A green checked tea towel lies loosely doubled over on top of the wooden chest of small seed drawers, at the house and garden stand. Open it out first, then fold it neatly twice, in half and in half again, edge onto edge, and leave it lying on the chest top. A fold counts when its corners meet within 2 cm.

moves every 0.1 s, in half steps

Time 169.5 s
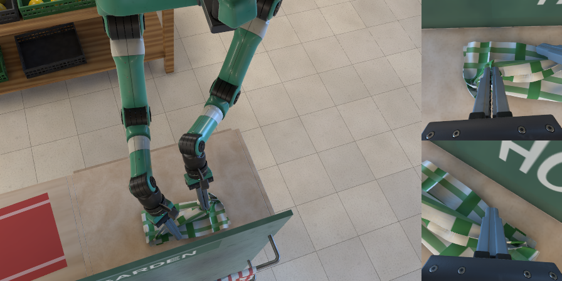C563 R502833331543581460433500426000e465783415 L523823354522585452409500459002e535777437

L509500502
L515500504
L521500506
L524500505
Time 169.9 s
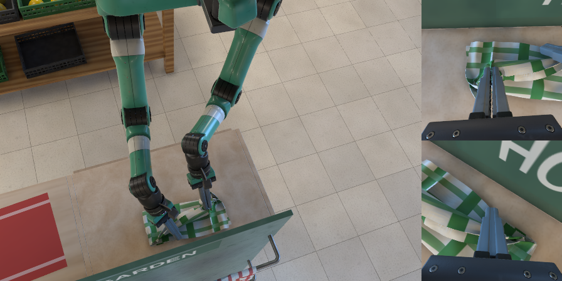C563 R502833331544581460433500426000e465783415 L525823354522585452409500459002e537778438

L525500507
L521500506
L515500504
L509500502
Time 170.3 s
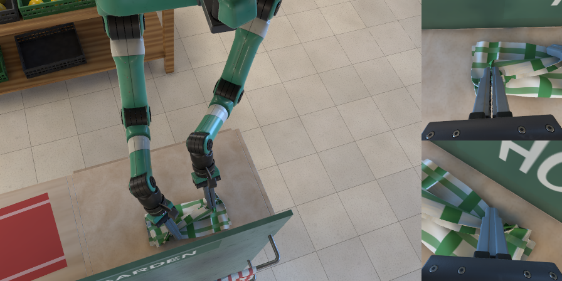C563 R502833331544581460433500426000e465783415 L529823355522585452409500459002e539779439

hold
hold
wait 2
L503502502
L507502500498502499500
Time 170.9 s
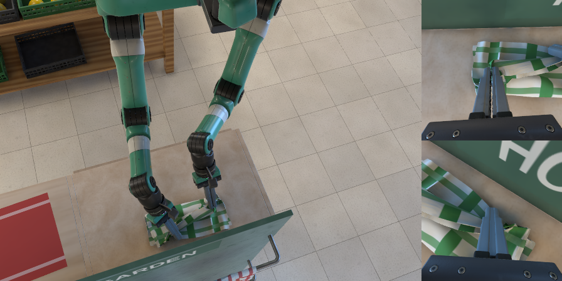C563 R502833331544581460433500426000e465783415 L529823355522585452409500459002e539779439

L511504499
L512504497500502500514
L510504497
L507504498500500500534
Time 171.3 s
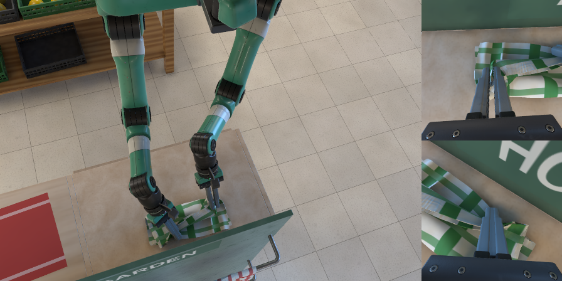C563 R502833331544581460433500426000e465783415 L531824355521585451408500460014e540780440

L504502498
L503500500
hold
L500498500500500500520
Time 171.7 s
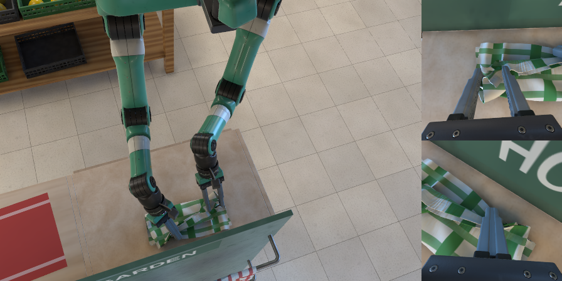C563 R502833331544581460433500426000e465783415 L531824355522585451408500460043e540780440

L500494500
L500488500500500500520
L500474500
L500460500
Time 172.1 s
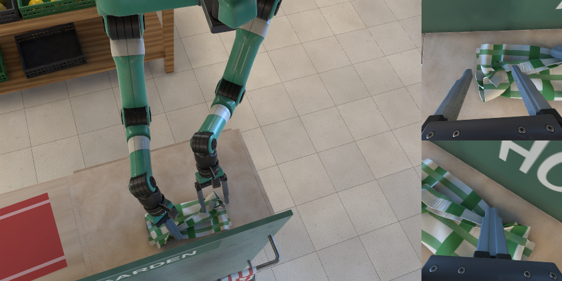C563 R502833331544581460433500426000e465783415 L531822355521585451408500460070e540780440

L500444500
L500434500
L500436500
L500448500
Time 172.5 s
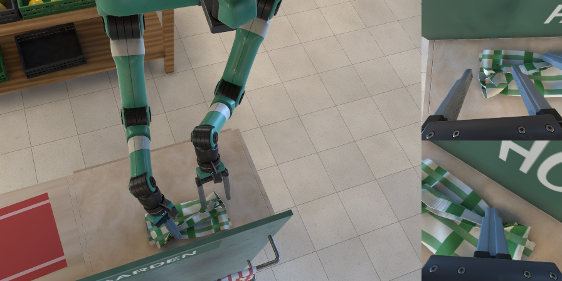C563 R502833331544581460433500426000e465783415 L531811355521585451408500460070e539778437

L500468500
hold
hold
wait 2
R499502502 L496500502501504498500
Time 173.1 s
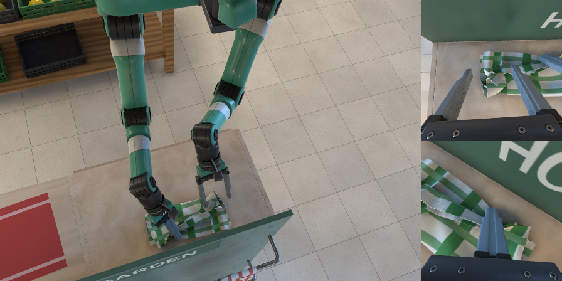C563 R502833331544581460433500426000e465783415 L531808355522585451408500460070e539777436

R500496500 L492500501501510496495
R500490497 L484502501501520488500
R502482491 L480502500502528481491
R501476488 L474504501503536477500
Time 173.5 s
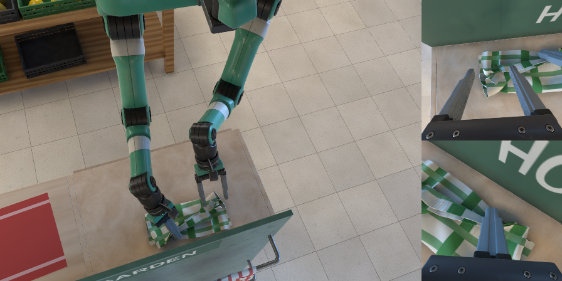C563 R502832331543581461433500426000e465783415 L529809355522584450405506469061e538778437

R500474487 L472504501503538477496
R497476490 L472506501504540475500
R495480491 L472506501504538475495
R492480491 L473506499502538474500
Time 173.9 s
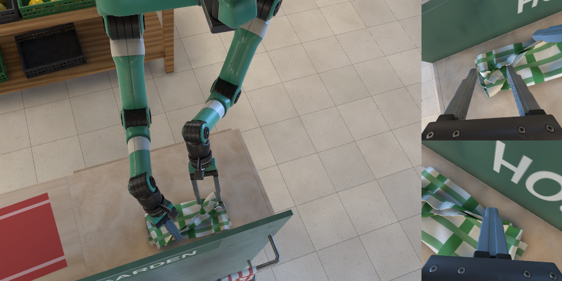C563 R502828329543581460433500426000e466781413 L525809355522582447402520491052e536778438

R487480490 L473508499502538474496
R483480489 L471508498502538474500
R479480489 L472508496502538474495
R475482486500498500500 L472508496504538472500
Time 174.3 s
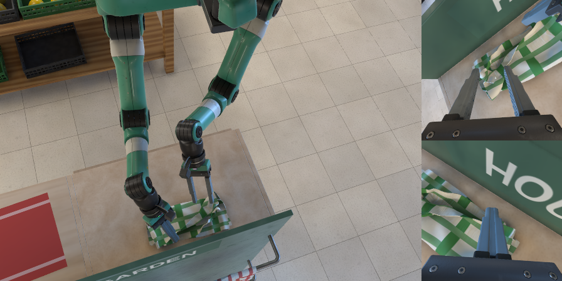C563 R500825328543581460433500426000e465780411 L520810354522579443407535512043e534778440

R473482486 L472510496504538472495
R471484485 L474510495504538472500
R469484488500498500500 L474512495502538471495
R469486488 L473512492501536473500
